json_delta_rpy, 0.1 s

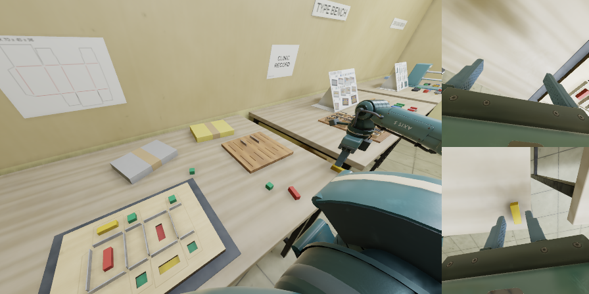R 205 -692 50, 0 0 -100, 9 -100 0, 36. L 360 369 127, 0 0 -100, 30 -95 0, 110. Base. Head -34 35. Camera 102 -50 424, 68 -46 -57, -56 -83 0

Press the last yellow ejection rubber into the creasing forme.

{"right": {"position": {"x": -0.8, "y": -0.2, "z": -6.5}}}
